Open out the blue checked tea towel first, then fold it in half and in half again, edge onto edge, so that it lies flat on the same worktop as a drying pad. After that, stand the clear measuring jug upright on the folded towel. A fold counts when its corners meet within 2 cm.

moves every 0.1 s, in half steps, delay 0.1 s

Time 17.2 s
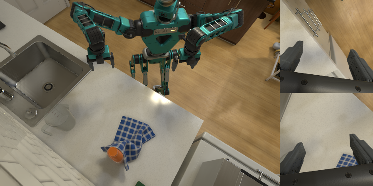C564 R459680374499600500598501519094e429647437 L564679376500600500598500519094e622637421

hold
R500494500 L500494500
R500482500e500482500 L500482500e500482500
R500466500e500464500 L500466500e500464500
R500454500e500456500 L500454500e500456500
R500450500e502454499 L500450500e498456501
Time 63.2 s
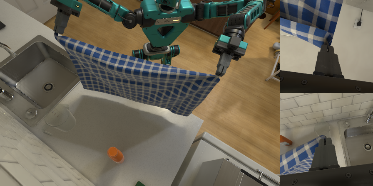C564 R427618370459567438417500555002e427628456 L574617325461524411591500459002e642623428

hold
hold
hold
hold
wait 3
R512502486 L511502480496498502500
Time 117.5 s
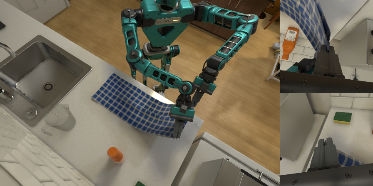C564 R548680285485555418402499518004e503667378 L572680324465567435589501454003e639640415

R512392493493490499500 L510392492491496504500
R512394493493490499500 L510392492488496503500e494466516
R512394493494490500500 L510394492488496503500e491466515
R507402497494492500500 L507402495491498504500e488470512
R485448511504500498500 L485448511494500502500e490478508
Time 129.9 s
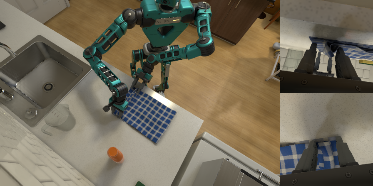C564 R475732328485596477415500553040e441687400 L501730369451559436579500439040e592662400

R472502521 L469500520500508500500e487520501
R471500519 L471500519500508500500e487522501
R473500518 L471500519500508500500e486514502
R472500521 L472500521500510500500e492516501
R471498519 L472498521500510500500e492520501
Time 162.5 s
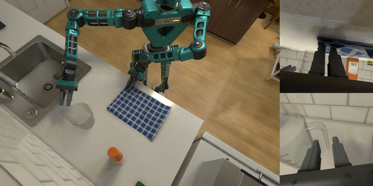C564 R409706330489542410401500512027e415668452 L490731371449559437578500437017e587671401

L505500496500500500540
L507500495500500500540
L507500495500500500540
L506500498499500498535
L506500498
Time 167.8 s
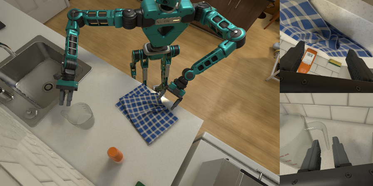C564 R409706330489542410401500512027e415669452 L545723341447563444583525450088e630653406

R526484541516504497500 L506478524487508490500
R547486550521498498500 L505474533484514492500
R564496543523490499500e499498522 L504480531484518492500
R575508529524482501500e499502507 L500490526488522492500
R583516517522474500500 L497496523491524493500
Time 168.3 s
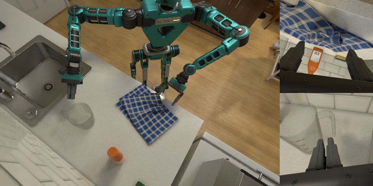C564 R419704340491555417401499510004e415667458 L547718348446560442579513440088e636652409

R586520514520470500500 L496500521491524495500e511502506
R586520514520470500500 L496502521491524495500e511502506
R583520513520472500500 L496500521491524495500e507494506
R580524510520472500500 L497500519493526494500e500484504
R580530503520474502500 L496504517496524495500e492480501
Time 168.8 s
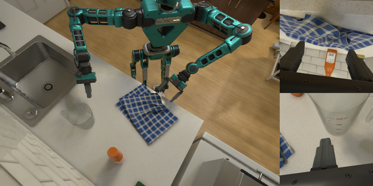C564 R442709344511570430401499484000e415667454 L545718354437559450563502423088e638650410

R579534497518476506500 L493504514497522499500e482472499
R577538492516478506500 L493506514500524500500
R574542490518478506500 L493506514500524500500
R573542489518478507500 L494506511500522500500
R573540489516480506500 L496506510500522500500
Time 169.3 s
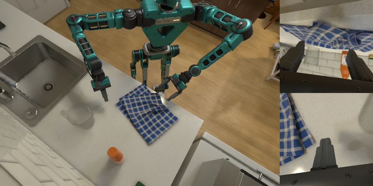C564 R463719343522582447408499461000e417668437 L544719358428559464544499410088e634643410

R562538491513482505500 L495506509500518500500
R546536496510486504500 L495506509502514499500
R527532497 L496504506502508499500
R510528498 L496502502
R502520499500500500500
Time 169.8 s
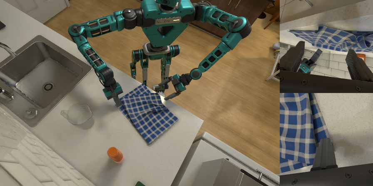C564 R478729341524588460414500449000e422670422 L543721360423559476529500404088e628640409

R500514500 L498502501
R500508500
L500500500
hold
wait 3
R501502497
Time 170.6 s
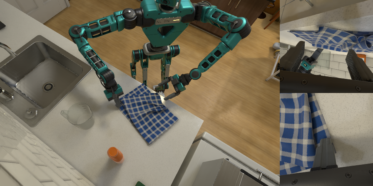C564 R479732341524588460414500449000e422671422 L542721360423559476530500404088e628640409

hold
R498502496
R495504493
R491502489500504500500
R486502482500508500500
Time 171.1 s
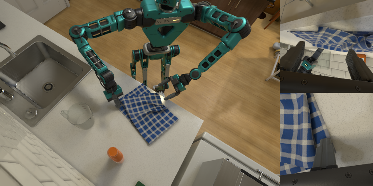C564 R478732340524588460414500449000e423671421 L542721360423559476530500404088e628640409

R483500475500510500500
R483500475500510500500
R482498477498510501500
R483498479498510501500
R489498485500506500500
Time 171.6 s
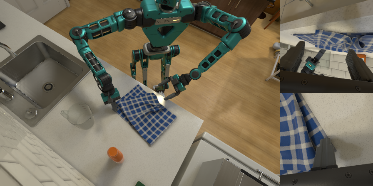C564 R473732334520588457410500457000e423671419 L542721360423560476530500404088e628640409

R496498491
R498498496
hold
hold
R503490501 L485498511498492501460
R503478503500502500500 L465498521499484503460
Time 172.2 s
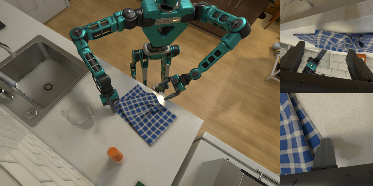C564 R472732333520588457409500459000e424671418 L542721360423559476530500404088e628640409

R509472507 L450500530501476502460
R516474513 L439502530500472500460
R526482520 L432508524500470500460
R533492527500502500500 L427514518500468500464
R539500531 L422518516500468500500
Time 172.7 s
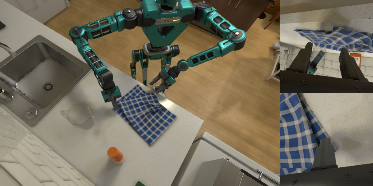C564 R476726336519588457409500459000e423670419 L528721367430559459550500414053e632660405

R540504533500502500500 L424518515498470501500
R533510527 L437522509498476501500
R526516520 L452524505500482500500
R515520511 L471524499
R507522506 L486524497
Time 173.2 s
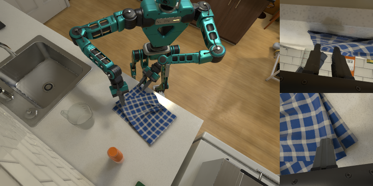C564 R486727343518588456408500461000e424671419 L509727370442559443570500429026e613678400

R505520502 L494520496
R504516500 L494514496
R500510500 L497510497
hold
hold
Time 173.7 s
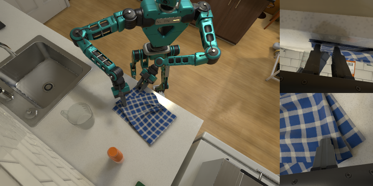C564 R487732344519588457408500461000e424672418 L507731369442558443571500429026e610681401

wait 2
R499502498
R497502497501502502500
R492502492501500502500
R486502487
R481502482
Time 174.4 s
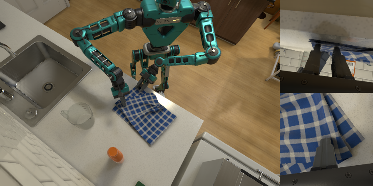C564 R486732343518588457408500461000e424672418 L507731369442558443571500429026e610681401

R481502480500498500500
R481502480
R478502479
R480502478
R481502480
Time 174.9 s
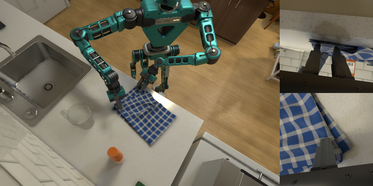C564 R480732338519588457408500460000e424672418 L507731369442558443571500429026e610681401

R481502482
R483502481
R488502488
hold
R499502498
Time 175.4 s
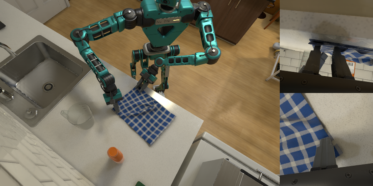C564 R477732334519588457408500460000e425672417 L507731369442558443571500429026e610681401

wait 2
R498490501500498500530
R495480504
R487476514492500497500
R476478525484502494500
R471484534478502490500
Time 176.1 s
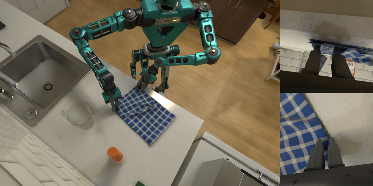C564 R475729335519587455409499459017e423671420 L507731369442558443571500429026e610681401

R470488537476504489500
R474492535481504491500
R479494526486502493500
R488500514491500495500
hold
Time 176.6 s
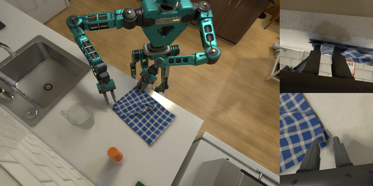C564 R467725344525575439407500462030e417667439 L507731369442558443571500429026e610681401

R500500500
hold
L501502502
L506494504502502499500
L510484504501508497500
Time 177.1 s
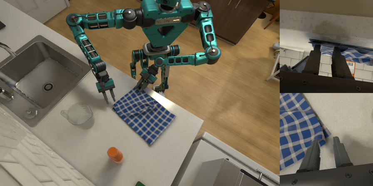C564 R467725345526574438408500462030e416667440 L507731370442558443570500429026e610681401

L520478500499516498500
L528480495500522500500
L534490488502526499500
L534496483502528499500
L531498485500526500500
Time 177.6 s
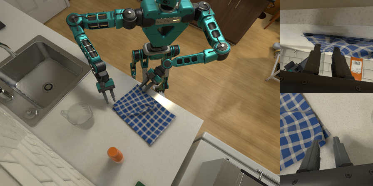C564 R467725345526574438408500462030e416667440 L513727369435559453558500419026e619672401

L525498487500520500500
L514498492
L504500498500502500500
hold
L500500500
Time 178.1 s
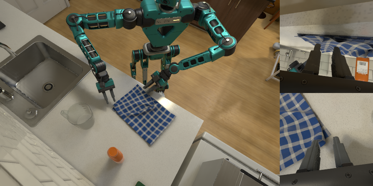C564 R467725345526574438408500462030e416667440 L518726366428559463546500411026e623664402

L499500498
L490504498
L481508495
L478512494
L482516493501500502500
L489514494
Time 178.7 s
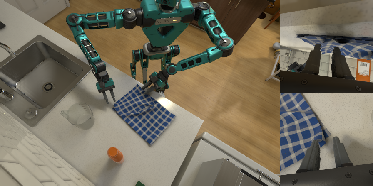C564 R467725345526574438408500462030e416667440 L515728365428559463546500411026e620665401

L495512498
hold
hold
hold
L500500500500500500474
hold
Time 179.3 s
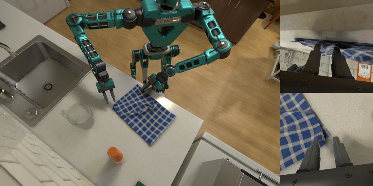C564 R467725345526574438408500462030e416667440 L513731364428559463546500411026e618668401

hold
hold
hold
hold
hold
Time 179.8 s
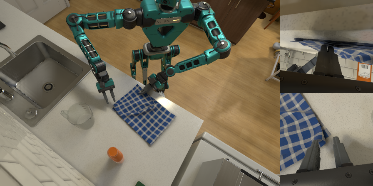C564 R467725345526574438408500462030e416667440 L513731364428559463546500411002e618668401

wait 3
L498494505500496500500
L493486509499492498500
L487484514497486499500
L480486519498482501500
L476494521500478500500
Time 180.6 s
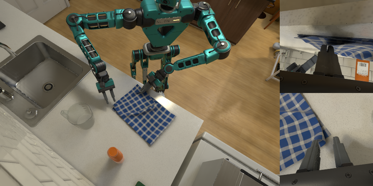C564 R467725345526574438408500462030e416667440 L511728366431559459551500414002e618670401

L474500520500478500500
L472502521500478500500
L474502522500478500500
L479502517500480500500
L484502513500484500500
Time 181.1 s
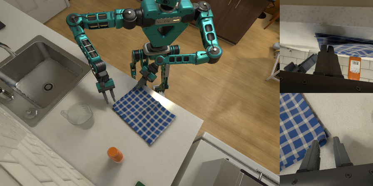C564 R467725345526574438408500462030e416667440 L505728372441559445568500426002e609679400

L492502508
hold
L500500500
hold
hold
L498508501500498500500
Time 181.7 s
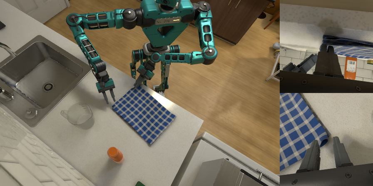C564 R467725345526574438408500462030e416667440 L502728374445559441573500431002e605681400

L498516501
L498512501
hold
hold
L500500500500500500514
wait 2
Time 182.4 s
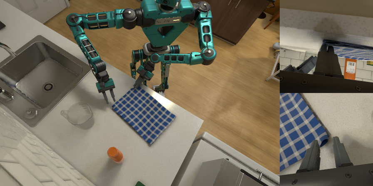C564 R467725345526574438408500462030e416667440 L502730374445559441573500432002e604683401

hold
hold
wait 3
L498500501
L493500505
L487502510
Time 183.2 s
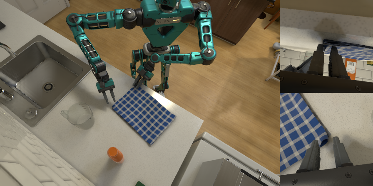C564 R467725345526574438408500462030e416667440 L502730374445559441573500432016e604683401

L482502514500502500500
L480500519
L483488522500502500500
L490478522
L495474519
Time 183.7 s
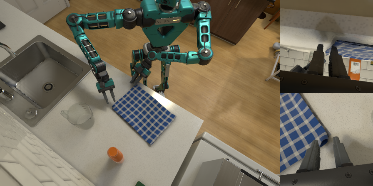C564 R467725345526574438408500462030e416667440 L497729378444559441572500431016e600683401

L500474515
L499484509
L501496502
hold
hold
R502502488503500503500 L519490509501498502500
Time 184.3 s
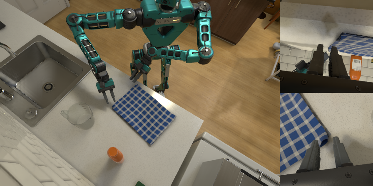C564 R467725345526574438408500462030e416667440 L497724382444559441572500431016e599681400

R503502477508502503500 L542480517
R505502472510502504500 L561472520500496500500
R505504470511500506500 L572468522500492500500
R502510473509500505500 L575470514500492500500
R500514480505500502500 L576476505501492497500
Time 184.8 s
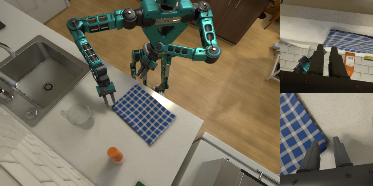C564 R468726340523579443407500463030e418669432 L507719386445559440574501433016e610677400

R498518490 L573482498503492497500
R496518495 L569484493503492497500
R497516497 L559486490504494498500
R498512496 L544490492502496499500
L524496496
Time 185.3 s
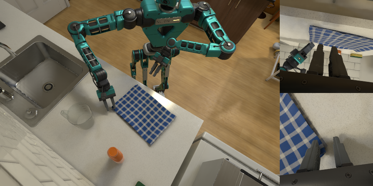C564 R468730336522581446407500462030e420670428 L527713386451560437579500438016e627672403

R498502501
hold
hold
R498484501500504500497 L511498495502496499500
R491466504497506499500 L524494490501494497500
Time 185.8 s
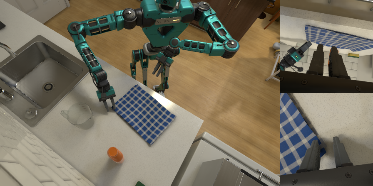C564 R467731336522581445407500462030e420671428 L532712386452561437579500439016e630671404

R469456509490510498500 L541490485501496497500
R445456514486516497500 L556488479503494497500
R427458518483520496500 L563488475504494498500
R415464520479522496500e485488578 L565488473504494498500
R411466520479522496500e490492578 L565488473503494497500
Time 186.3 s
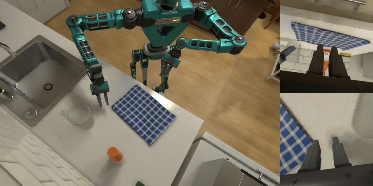C564 R456720339516575435403499474027e417667440 L544710381456563436583500444016e641667410

R408464519479522496500e496492573 L565488473503494497500
R410466512477522497500e500492561 L565490473506494498500
R411470505477522497500e501496549 L566490472506494498500
R415474490480520498500e501502523 L566488470503494497500
R419480473482518499500e500504500 L564488471503492497500
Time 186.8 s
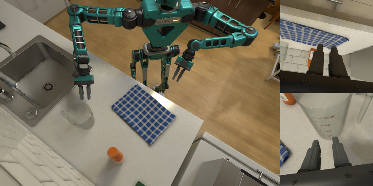C564 R431711343503558419400499496027e415665458 L562707373462567436586500448016e656662421

R428486459483516501500e498510479 L562490472504492498500
R436490451484514503500e496514469 L557492471504492498500
R449490456486510502500 L546494476504494498500
R460494467489508500500 L536494483502496499500
R477496481494506500500 L520498491
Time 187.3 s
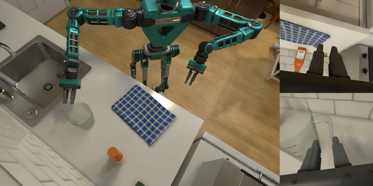C564 R413707333492546411400500509027e415667453 L577704366467569436589500454016e664659431

hold
L500500500
hold
R499502498
R499504492
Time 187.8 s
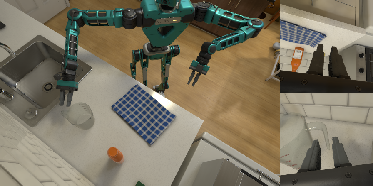C564 R409706330489542410401500512027e415668451 L581704364468570436589500455016e665659433

R498506486
R498510479
R496514476
R497514473
R497512473
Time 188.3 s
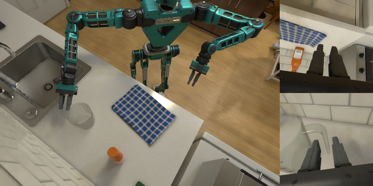C564 R409709325489542410401500512027e416668446 L581704364468570436589500455016e665659433

R495512474
R495512474
R497510477
R497508484
hold
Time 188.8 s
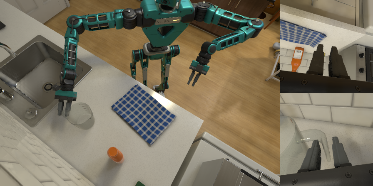C564 R408712318489542410401500512027e417669438 L581704364468570436589500455016e665659433

R499502498
R500500500
hold
R500500500500500500473
hold
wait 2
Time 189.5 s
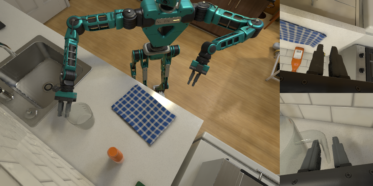C564 R408713317489542410401500512026e417669437 L581704364468570436589500455016e665659433

hold
hold
hold
hold
R498490501
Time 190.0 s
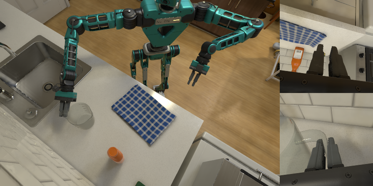C564 R408712317490542410401501512011e417669437 L581704365468570436589500455016e665659433

R503478501
R515470505
R526462506500500500500
R541468511
R553478512499502498500
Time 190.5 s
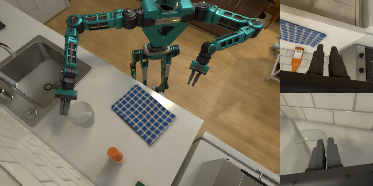C564 R411707318489543410401499512009e417668440 L581704364468570436589500455016e665659433

R550486511
R538488508
R521492504500500500500
hold
R500500500499500498500
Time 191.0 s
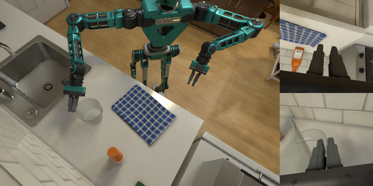C564 R422703321488543410401499513009e416668442 L581704364468570436589500455016e665659433

R500500500
hold
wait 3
R503500501
hold
hold
